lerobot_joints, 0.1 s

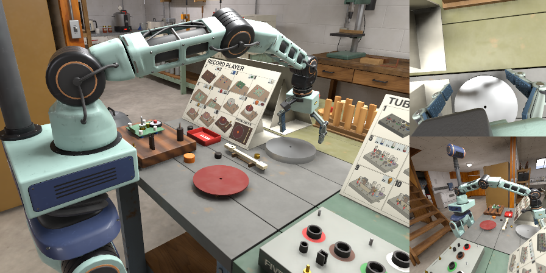R joints 15 74 27 44 -26 52 -7, 776 -46 39, 24 5 -97, 19 -98 -1, 138. Torso joints 440. Base. Camera -134 -642 487, 56 73 -40, 79 -61 0
{"j1.pos": 14.7, "j2.pos": 74.2, "j3.pos": 26.8, "j4.pos": 44.1, "j5.pos": -26.2, "j6.pos": 52.4, "j7.pos": -6.7, "grip.pos": 100, "t1.pos": 440.0, "forward.pos": 0.0, "left.pos": 0.0, "turn_left.pos": 0.0}

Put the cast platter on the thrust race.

{"j1.pos": 14.6, "j2.pos": 74.5, "j3.pos": 26.7, "j4.pos": 43.9, "j5.pos": -26.3, "j6.pos": 52.2, "j7.pos": -6.6, "grip.pos": 100, "t1.pos": 439.9, "forward.pos": 0.0, "left.pos": -0.1, "turn_left.pos": 0.0}
